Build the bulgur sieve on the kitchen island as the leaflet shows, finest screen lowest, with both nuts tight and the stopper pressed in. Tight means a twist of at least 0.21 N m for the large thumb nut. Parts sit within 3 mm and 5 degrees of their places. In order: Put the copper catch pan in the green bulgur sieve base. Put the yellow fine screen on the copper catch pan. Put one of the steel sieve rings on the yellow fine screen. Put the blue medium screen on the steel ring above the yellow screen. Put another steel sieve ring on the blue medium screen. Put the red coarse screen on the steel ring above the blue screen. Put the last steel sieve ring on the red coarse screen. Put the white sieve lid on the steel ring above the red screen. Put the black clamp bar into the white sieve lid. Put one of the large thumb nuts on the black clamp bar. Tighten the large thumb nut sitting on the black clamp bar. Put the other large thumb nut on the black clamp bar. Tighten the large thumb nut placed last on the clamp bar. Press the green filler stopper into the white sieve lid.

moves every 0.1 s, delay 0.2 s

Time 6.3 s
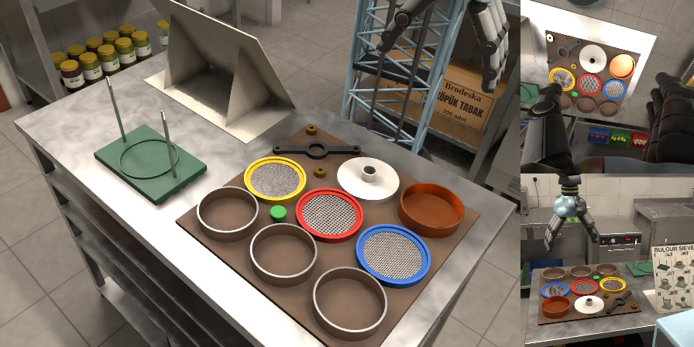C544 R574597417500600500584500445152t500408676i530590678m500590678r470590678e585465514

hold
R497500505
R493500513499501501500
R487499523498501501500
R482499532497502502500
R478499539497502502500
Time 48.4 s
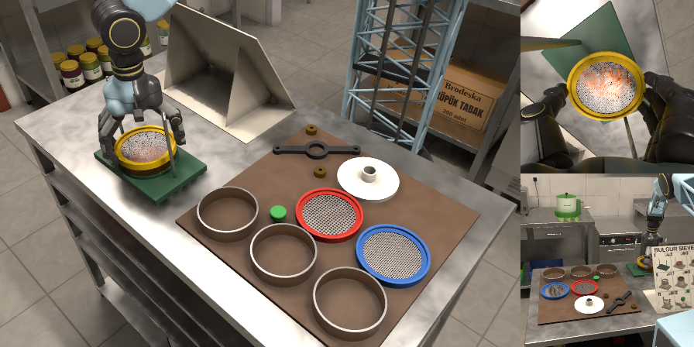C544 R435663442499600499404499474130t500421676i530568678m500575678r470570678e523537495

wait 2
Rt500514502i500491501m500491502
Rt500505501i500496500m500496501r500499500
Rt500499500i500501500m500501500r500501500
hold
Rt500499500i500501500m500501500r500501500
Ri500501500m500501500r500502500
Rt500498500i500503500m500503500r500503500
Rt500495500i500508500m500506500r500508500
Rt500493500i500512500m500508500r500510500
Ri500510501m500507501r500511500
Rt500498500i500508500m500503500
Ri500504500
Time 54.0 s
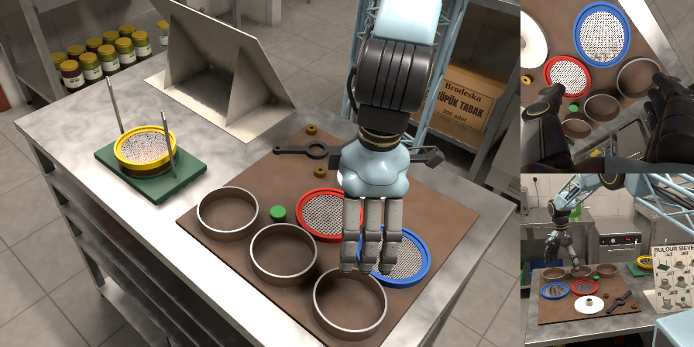C544 R542648371499600500499500400149t500413676i530585678m500585678r470585678e576526470

R511510494
R506506497
hold
R500500499
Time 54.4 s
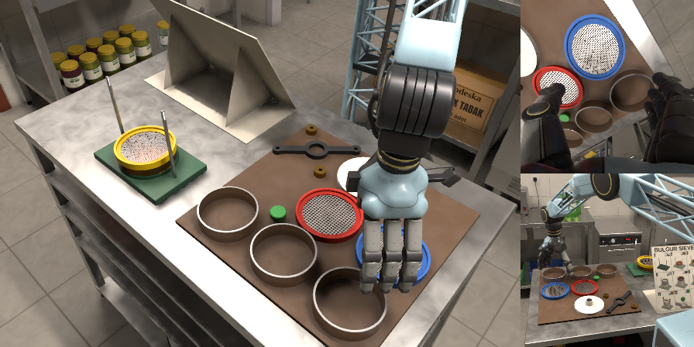C544 R548653367499600500503501400149t500413676i530585678m500585678r470585678e579534467

R500500500
hold
hold
B504500500
B517500500
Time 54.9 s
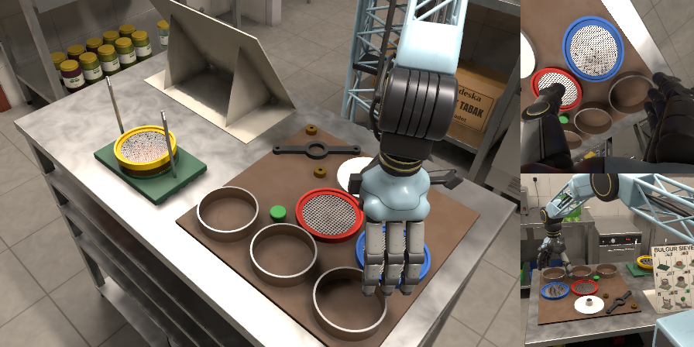C544 R548654367499600500503500400149t500413676i530585678m500585678r470585678e579534466

B533500500
B545500500
B546500500
B538500500
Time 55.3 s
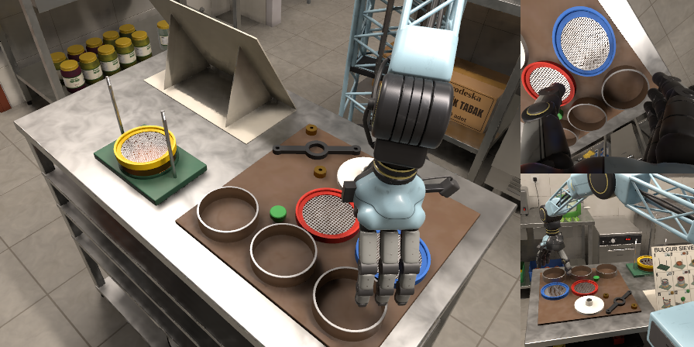C544 R544654360499600500503500400149t500413676i530585678m500585678r470585678e576534461

B522500500
hold
hold
hold
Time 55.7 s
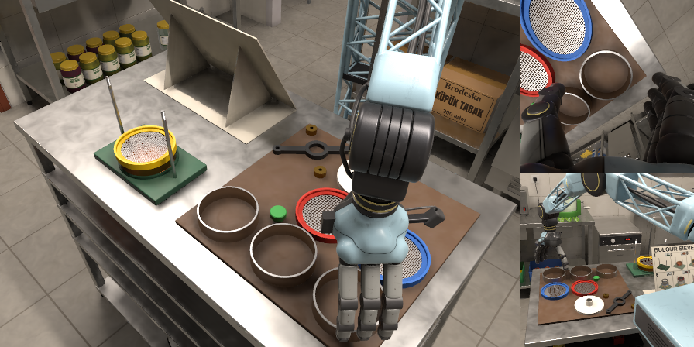C544 R536654349500600500503500400149t500413676i530585678m500585678r470585678e568534449

hold
hold
hold
hold
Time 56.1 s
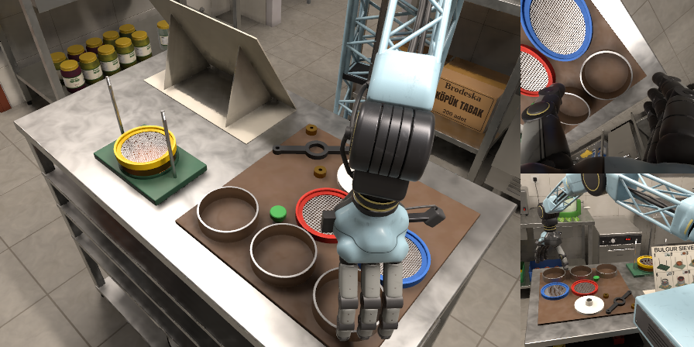C544 R537654349499600500503500400149t500413676i530585678m500585678r470585678e568534449

hold
R500507500
R500514501
R500521501
R500523500
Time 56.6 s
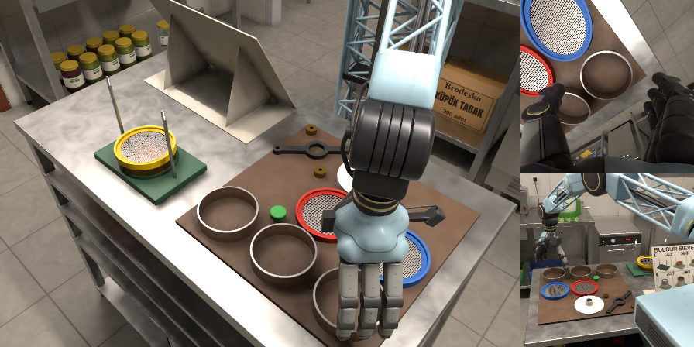C544 R537654349499600500503500400149t500413676i530585678m500585678r470585678e568535449

R500523500
R500522500
R500520500
R500517500
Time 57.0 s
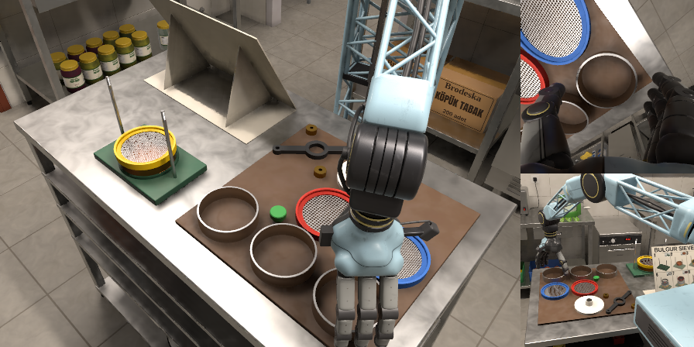C544 R537663349499600500503500400149t500413676i530585678m500585678r470585678e567541447

R500513500
R500508500
R500503500
hold
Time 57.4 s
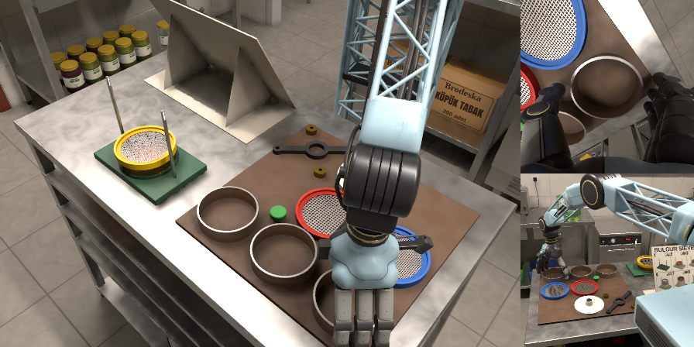C544 R537670349499600500503501400149t500413676i530585678m500585678r470585678e567546446

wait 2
Rt500501500i500498500m500498500r500499500
Rt500505500i500495500m500495500r500496500
Ri500495500m500495500
Ri500495500m500495500r500496500
Rt500503500i500495500m500495500r500496500
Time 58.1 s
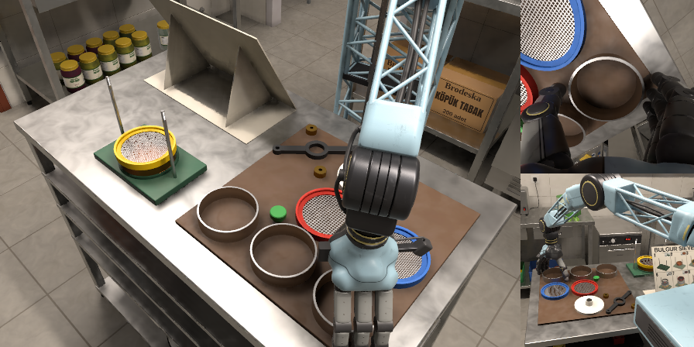C544 R537671349499600500503500400140t500417676i530580678m500580678r470582679e566547446

Ri500495500m500495500
Rt500503500i500495500m500495500r500497500
Rt500503499i500495500m500495500r500497499
Rt500503499i500495500m500495500r500497499
Rt500503499i500495500m500495500r500497499
Rt500504500i500495500m500495500r500495500
Rt500504500i500495500m500495500r500494500
Rt500505500i500495500m500501500r500494500
Rt500499500i500495500m500501500r500495500
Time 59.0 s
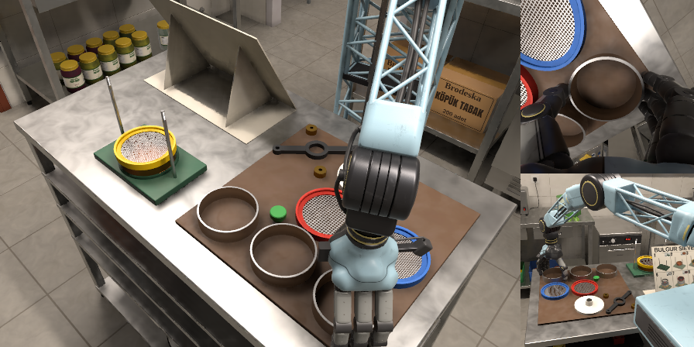C544 R537671349499600500503500400122t500424676i530568678m500569678r470573678e566547446

Rt500499500i500495500r500494500
Ri500495500r500494500
Ri500500501r500494500
Ri500501500r500494500
Rr500494500
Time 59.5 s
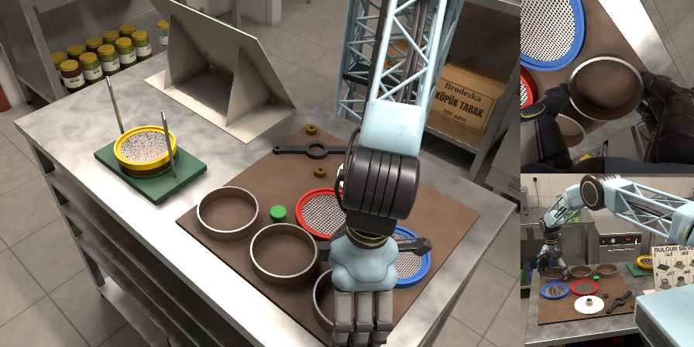C544 R537671349499600500503500400122t500424676i530562678m500569678r470564678e566547446

Rt500508501i500498500m500498501r500498501
Rt500514502i500495501m500495501r500496501
Rt500519502i500492501m500492501r500494501
Rt500518501i500492500m500492500r500490500
Ri500491500m500491501r500489500
hold
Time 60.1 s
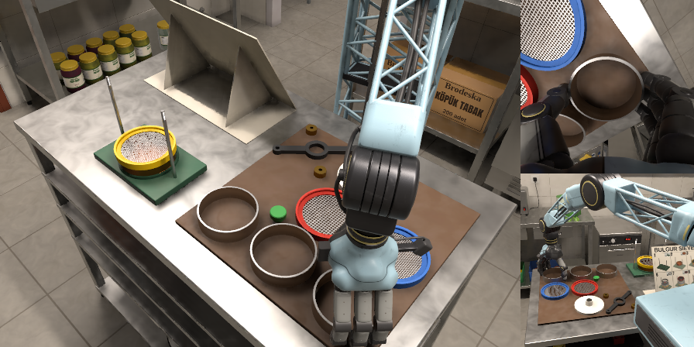C544 R537671349499600500503500400118t500428676i530562678m500568678r470562678e566546446

hold
R500491500
R500482499
R500469499
R499461501
R497455503
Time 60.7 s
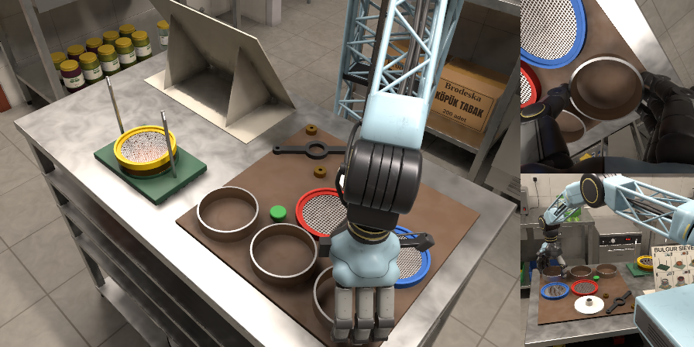C544 R537667349499600500503500400118t500428676i530562678m500568678r470561678e567544447

R493454506
R486460514500501500500
R478467521500502500500
R470474529501502500500
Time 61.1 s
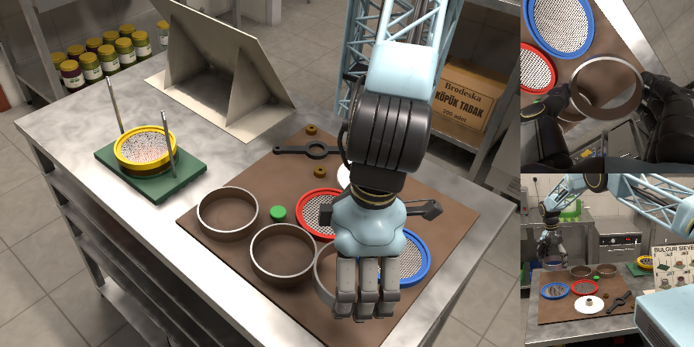C544 R535650350499600500503500400117t500428676i530562678m500568678r470561678e567532450

R466479534501502500500
R464482537501503500500
R465481538
R464480537501502500500e487471519
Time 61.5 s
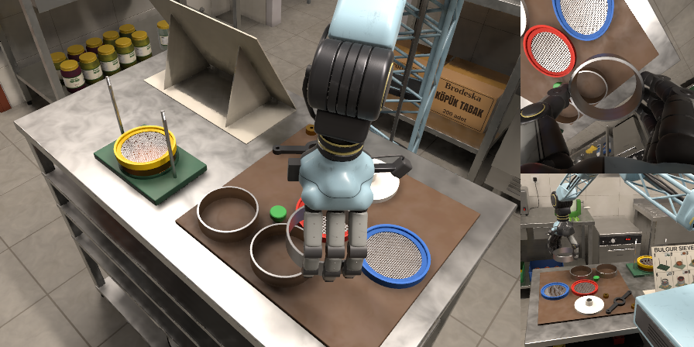C544 R523640362499600499500499400117t500428676i530562678m500568678r470561678e562517456

R464480536500502500500e487473519
R465481536501503500500
R465481537501503500500
R465481537501503500500
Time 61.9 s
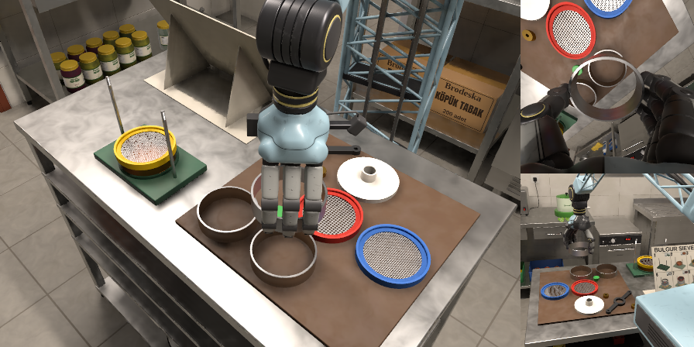C544 R509633377499600499497499400117t500428676i530562678m500568678r470561678e557505464

R465482536
R465482535500502500500
R465482535500503500500
R464482536501503500500
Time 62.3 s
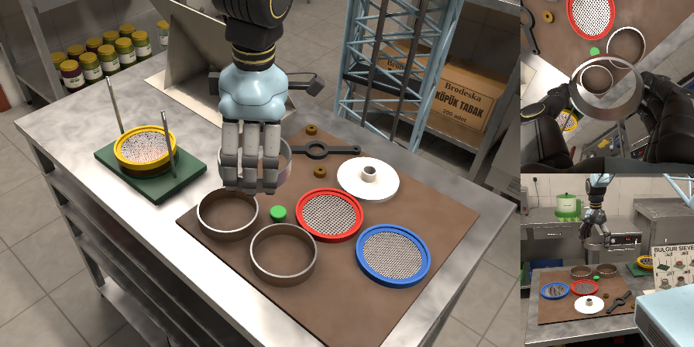C544 R495626392499600500493500400117t500428676i530562678m500568678r470561678e550496473

R465483537501502500500
R463484536501502500500
R462486536500503500500
R460489535
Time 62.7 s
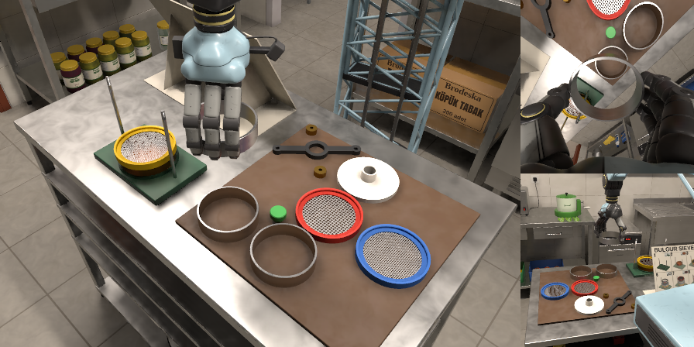C544 R481619406499600500490500401117t500428676i530562678m500568678r470561678e544489481

R459492534e482497515
R458495533501501499500e481500513
R458497533e480502512
R456498533501502500500
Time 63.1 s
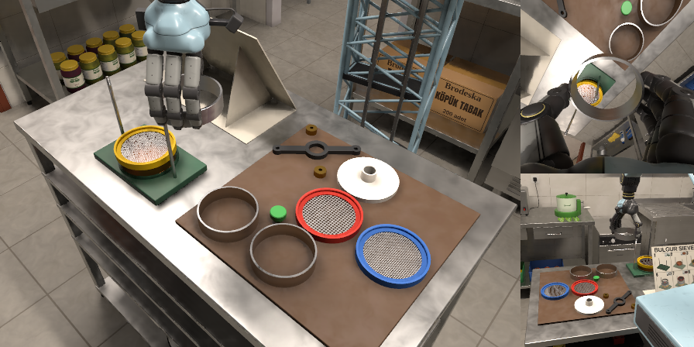C544 R466615420499600500488500401117t500428676i530562678m500568678r470561678e537485489

R456499533
R458500532
R460504530500501501500
R467512524
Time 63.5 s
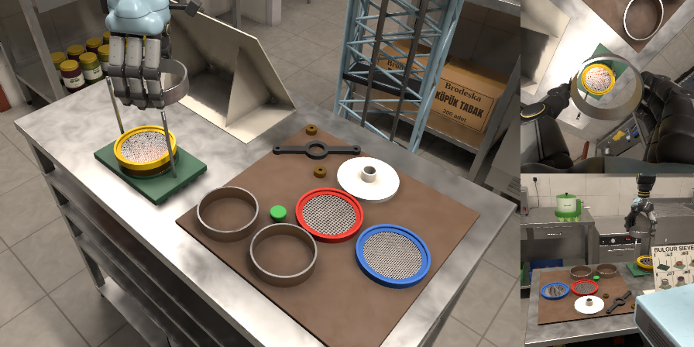C544 R448614433500600501486501401117t500428676i530562678m500568678r470561678e529487494

R476522517
R487535509
R494544504
R498550501
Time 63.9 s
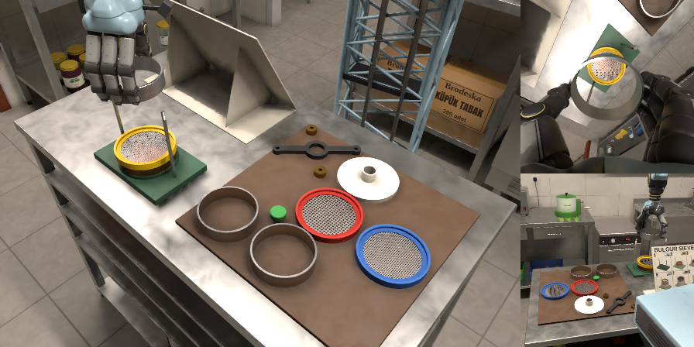C544 R436621442499600501485500401117t500428676i530562678m500568678r470561678e520491497

R499550500
R500546500
R500539500
R501530499499500500500
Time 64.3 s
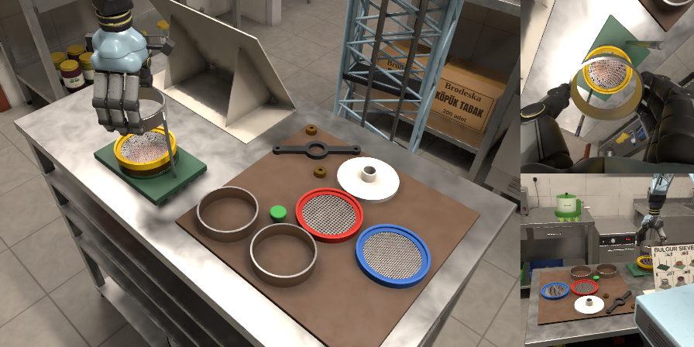C544 R435640443499600501485501401117t500428676i530562678m500568678r470561678e514501494

R501523499
R501516500
R500509500
R500504501
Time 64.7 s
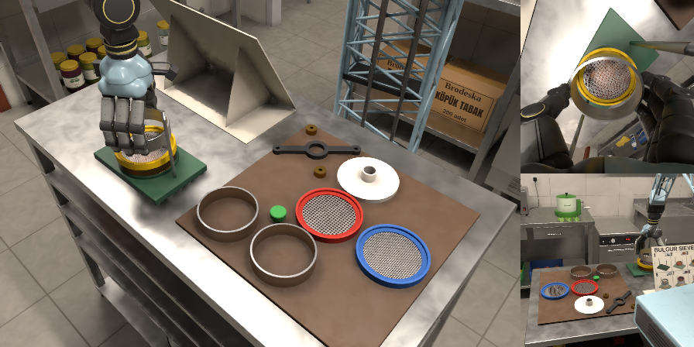C544 R435652442500600500485500401117t500428676i530562678m500568678r470561678e510509492

R500501500
hold
hold
hold
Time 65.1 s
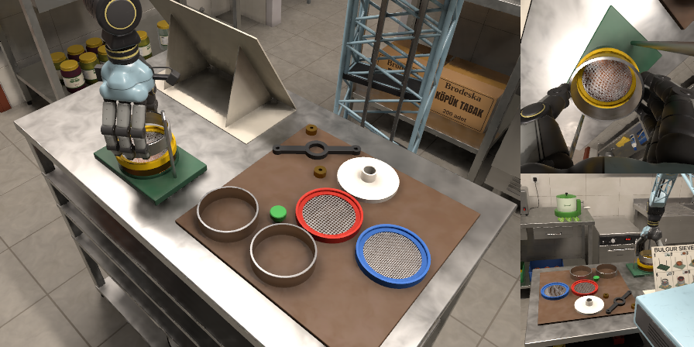C544 R435654442499600500485500401117t500428676i530562678m500568678r470561678e510510491

hold
R501501501
R501503501
R501505501
R501505501e502503497
R501504501
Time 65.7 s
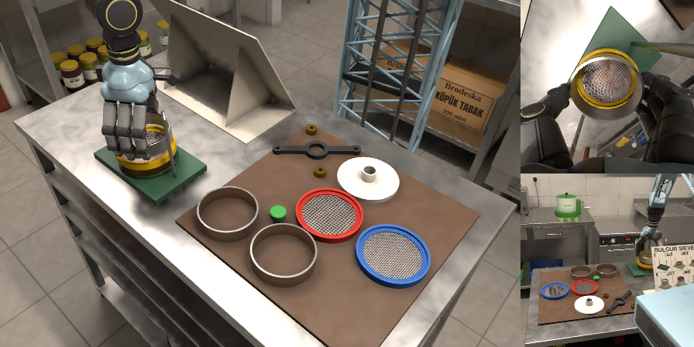C544 R435655443499600500485500401117t500428676i530562678m500568678r470561678e510511491

R501502500
R500501499
R500502500
R500502500
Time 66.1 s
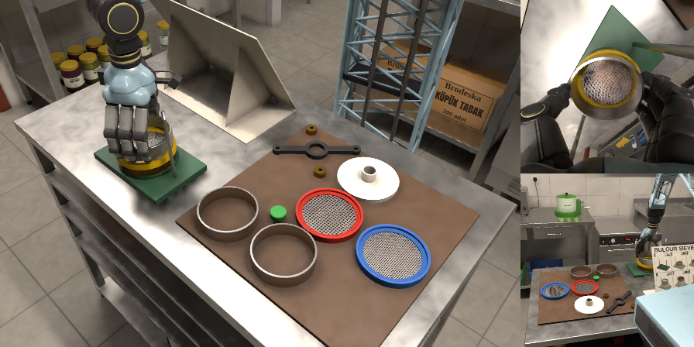C544 R436657443499600500485500401117t500428676i530562678m500568678r470561678e510512490

R500502500
R500502500
R500502500
R500502500
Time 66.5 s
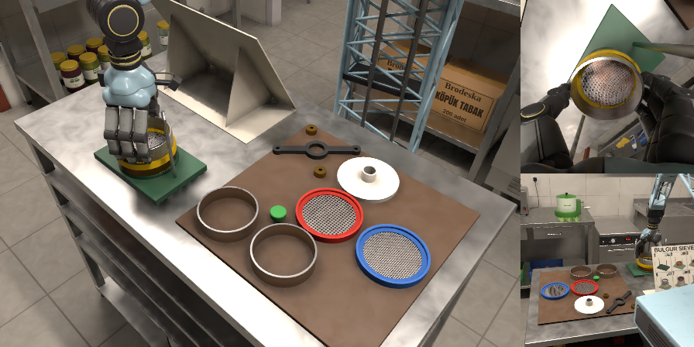C544 R436657443499600500485500401117t500428676i530562678m500568678r470561678e510513490

R500503500
hold
R500504500
R500499500
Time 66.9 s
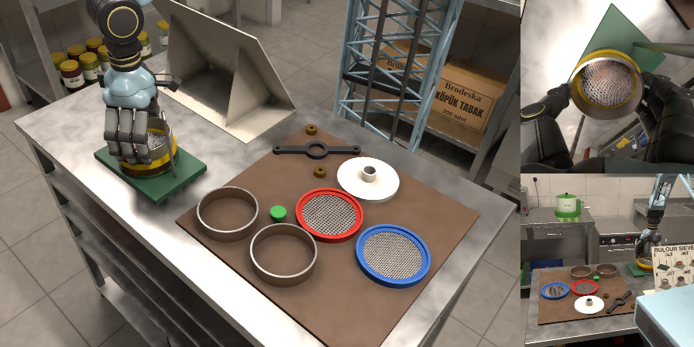C544 R436658443500600501485500401117t500428676i530562678m500568678r470561678e509513490

hold
hold
hold
hold
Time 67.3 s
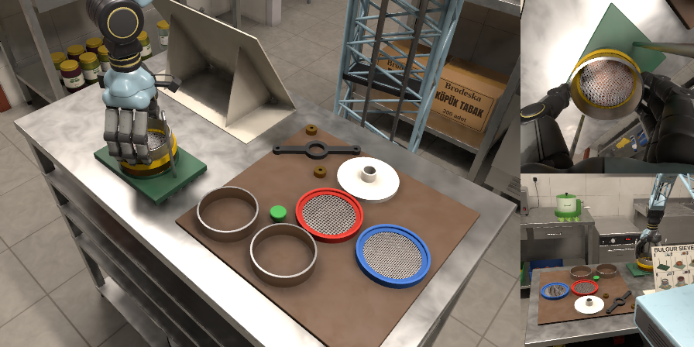C544 R435658443499600500485500401117t500428675i530562678m500568678r470561678e509513490

hold
Rt500509501i500495500m500495500r500495500
Rt500501500i500500501m500500501r500500501
Rt500499500i500501500m500501500r500501500
Rm500501500
Rt500499500i500501500r500501500
